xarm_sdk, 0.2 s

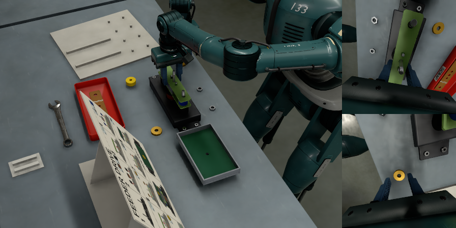R 283 -301 35, -1 0 -100, 100 -8 -1, 46. L 395 -152 86, -1 -1 -100, 100 -7 -1, 36. Base. Camera 933 973 1128, -31 -65 -69, -90 44 -2
right.set_servo_cartesian([283.1, -301.1, 35.3, -179.4, -0.1, 85.2])
right.set_gripper_position(354)
left.set_servo_cartesian([394.6, -151.9, 86.2, -179.6, 0.5, 85.7])
left.set_gripper_position(276)
base.move(0.0, 0.0, 0.0)

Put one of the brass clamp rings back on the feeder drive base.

right.set_servo_cartesian([283.0, -301.2, 35.3, -179.4, -0.2, 85.2])
left.set_servo_cartesian([394.6, -151.9, 85.2, -179.6, 0.5, 85.7])
left.set_gripper_position(384)
base.move(-0.1, 0.0, 0.0)
